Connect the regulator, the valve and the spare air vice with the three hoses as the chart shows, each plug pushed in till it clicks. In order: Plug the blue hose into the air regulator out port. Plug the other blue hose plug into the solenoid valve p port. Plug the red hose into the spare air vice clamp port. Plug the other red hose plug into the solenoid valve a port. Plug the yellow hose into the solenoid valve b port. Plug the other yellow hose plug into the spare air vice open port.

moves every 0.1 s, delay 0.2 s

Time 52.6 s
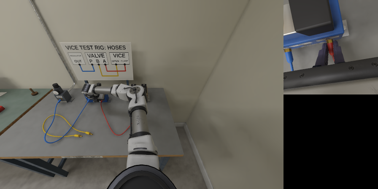C541 R412644400500587549600500500014e494577335 E500540

hold
R500500500500500500500
hold
hold
hold
R500500500500500500514
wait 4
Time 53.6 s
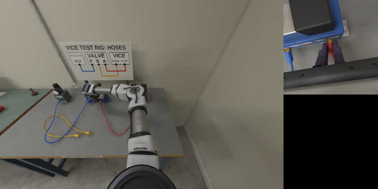C541 R412644400500587549600500500021e494577335 E500540

hold
R500495497
R500484490
R499473480500503499500
R498468468500511499500
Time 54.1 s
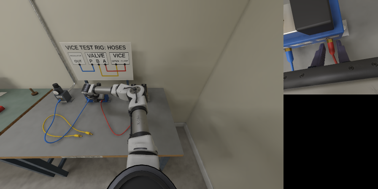C541 R412643399500587549600500500028e494577335 E500540

R496472461500519500500
R495481461500526500500
R495490465500529500500
R495495466500531500500
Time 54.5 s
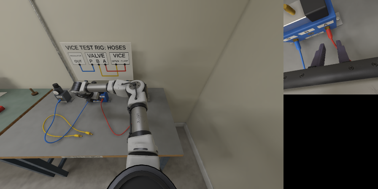C541 R411631385511587548598500478028e492568334 E500540

R495497467500531500500
R495498466500531500500
R495500466500531499500e469496492
R494501466500531499500e468487489
